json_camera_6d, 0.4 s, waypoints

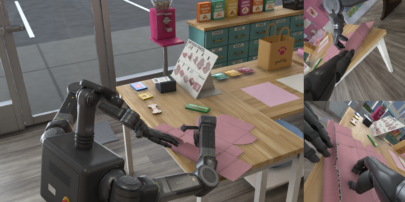R 228 226 1669, 5 89 45, -9 -44 89, 28, tips 15 25 124, 21 67 124, 4 69 125, -12 71 122, -28 73 110. L 23 241 1613, 8 89 45, -97 17 -16, 29, tips 56 -104 74, 27 -143 96, 4 -153 102, -18 -146 95, -39 -121 88. Base. Camera 1738, -5 -89 -45
{"right": {"position": [0.228, 0.226, 1.669], "rotation": [-0.994, 0.089, -0.058, -0.091, -0.442, 0.893], "gripper": 0.028, "thumb": [0.015, 0.025, 0.124], "index": [0.021, 0.067, 0.124], "middle": [0.004, 0.069, 0.125], "ring": [-0.012, 0.071, 0.122], "little": [-0.028, 0.073, 0.110]}, "left": {"position": [0.023, 0.241, 1.613], "rotation": [0.221, 0.428, -0.876, -0.972, 0.170, -0.162], "gripper": 0.029, "thumb": [0.056, -0.104, 0.074], "index": [0.027, -0.143, 0.096], "middle": [0.004, -0.153, 0.102], "ring": [-0.018, -0.146, 0.095], "little": [-0.039, -0.121, 0.088]}, "base": [0.000, 0.000, 0.000]}

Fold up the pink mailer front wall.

{"right": {"position": [0.229, 0.238, 1.675], "rotation": [-0.995, 0.087, -0.058, -0.091, -0.442, 0.892], "gripper": 0.025, "thumb": [0.016, 0.029, 0.124], "index": [0.021, 0.068, 0.125], "middle": [0.004, 0.068, 0.125], "ring": [-0.012, 0.070, 0.122], "little": [-0.028, 0.073, 0.110]}, "left": {"position": [0.015, 0.263, 1.612], "rotation": [0.219, 0.422, -0.880, -0.947, 0.311, -0.086], "gripper": 0.029, "thumb": [0.056, -0.104, 0.074], "index": [0.027, -0.143, 0.096], "middle": [0.004, -0.153, 0.102], "ring": [-0.020, -0.147, 0.095], "little": [-0.040, -0.123, 0.085]}, "base": [0.000, 0.000, 0.000]}
